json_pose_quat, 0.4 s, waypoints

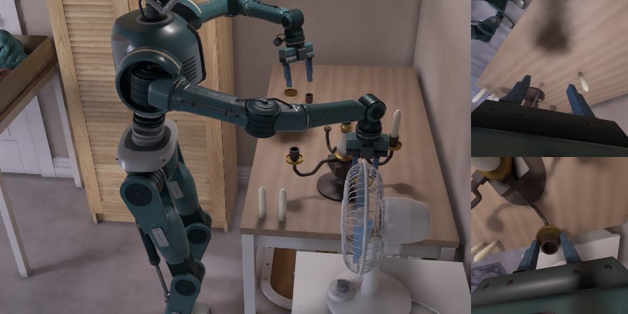R 625 -207 978, 0 0 -100, 100 -10 0, 42. L 451 254 1043, 13 -22 -97, 85 53 0, 72. Base. Camera 398 -1610 1940, -8 84 -54, 100 7 -3
{"right": {"position": [0.625, -0.207, 0.978], "rotation": [0.000, -0.740, -0.673, 0.002], "gripper": 0.042}, "left": {"position": [0.451, 0.254, 1.043], "rotation": [0.113, 0.480, 0.867, -0.065], "gripper": 0.072}, "base": [0.000, 0.000, 0.000]}

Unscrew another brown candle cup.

{"right": {"rotation": [0.001, -0.952, -0.307, 0.002]}, "left": {"position": [0.451, 0.254, 1.042]}}
